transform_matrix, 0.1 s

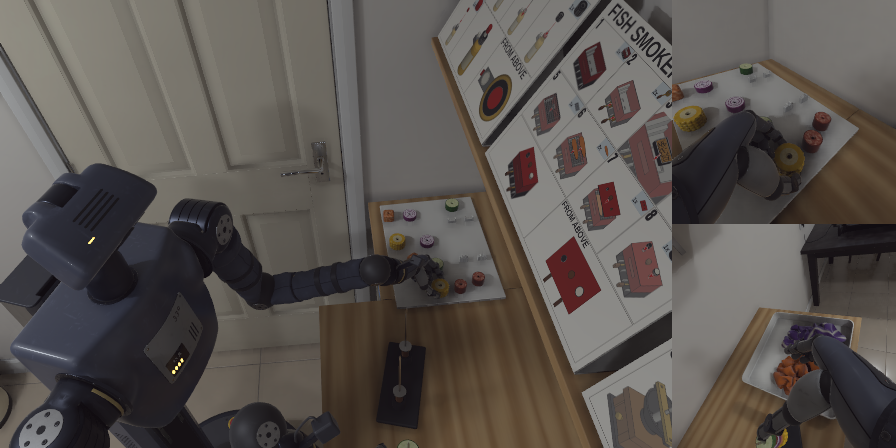R 540 -147 1177, 57 51 -64, 44 -85 -28, 96, tips 15 -12 123, 21 106 124, 4 106 125, -13 107 122, -28 104 102. L 532 456 882, 63 -4 -78, -6 -100 0, 25, tips 15 -19 124, 15 -75 126, 6 -43 74, -10 -40 66, -21 -39 59. Base. Camera 594 -372 1967, -25 65 -72, 96 28 -8
right matrix: 0.690 0.444 0.571 0.540 0.124 -0.850 0.512 -0.147 0.713 -0.282 -0.642 1.177; gripper: 0.096; thumb: 0.015 -0.012 0.123; index: 0.021 0.106 0.124; middle: 0.004 0.106 0.125; ring: -0.013 0.107 0.122; little: -0.028 0.104 0.102
left matrix: 0.776 -0.063 0.628 0.532 -0.049 -0.998 -0.039 0.456 0.629 0.000 -0.777 0.882; gripper: 0.025; thumb: 0.015 -0.019 0.124; index: 0.015 -0.075 0.126; middle: 0.006 -0.043 0.074; ring: -0.010 -0.040 0.066; little: -0.021 -0.039 0.059
base: 0.000 0.000 0.000

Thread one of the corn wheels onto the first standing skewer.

right matrix: 0.690 0.445 0.571 0.540 0.124 -0.850 0.512 -0.147 0.713 -0.282 -0.642 1.177
left matrix: 0.777 -0.062 0.626 0.532 -0.048 -0.998 -0.039 0.456 0.628 0.000 -0.779 0.880; gripper: 0.010; thumb: 0.016 -0.024 0.123; index: 0.016 -0.069 0.124; middle: 0.006 -0.043 0.072; ring: -0.010 -0.040 0.064; little: -0.021 -0.039 0.058
